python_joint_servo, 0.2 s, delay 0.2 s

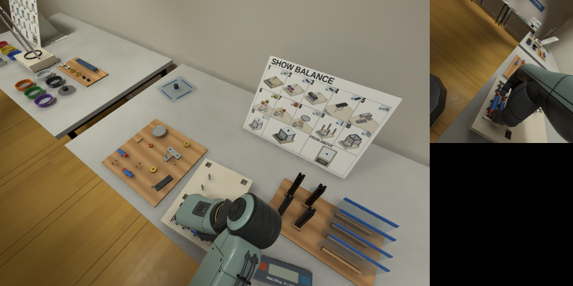R joints -18 3 106 39 -108 -83, 386 223 84, 0 -1 -100, -39 92 -1, 26, tips 19 24 149, 19 86 150, 8 52 90, -14 48 79. Torso joints 680. Base. Camera 347 68 661, 34 50 -79, 80 -60 -3
arm.servo_j([-0.309, 0.044, 1.849, 0.676, -1.887, -1.445])
arm.gripper.move(0.026)
arm.move_thumb(0.019, 0.024, 0.149)
arm.move_index(0.019, 0.086, 0.150)
arm.move_middle(0.008, 0.052, 0.090)
arm.move_ring(-0.014, 0.048, 0.079)
torso.move(0.680)
base.move(0.000, 0.000, 0.000)

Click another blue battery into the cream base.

arm.servo_j([-0.305, 0.045, 1.842, 0.675, -1.884, -1.453])
arm.gripper.move(0.016)
arm.move_thumb(0.019, 0.031, 0.149)
arm.move_index(0.021, 0.078, 0.150)
